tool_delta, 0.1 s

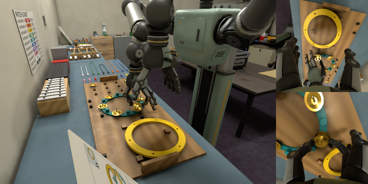R -3 365 641, 3 100 0, 97 -3 -24, 38, tips 0 -29 145, 23 81 144, 0 26 147, -23 81 144. L 57 226 477, 0 100 0, -90 0 -43, 126, tips 0 76 145, 23 -74 147, 0 -74 147, -23 -74 147. Base. Camera 1239, 0 43 90, 100 0 0

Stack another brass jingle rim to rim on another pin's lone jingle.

R500501506500500500485t500505499i500500500m500490497r500500500 L500500500 B500500500
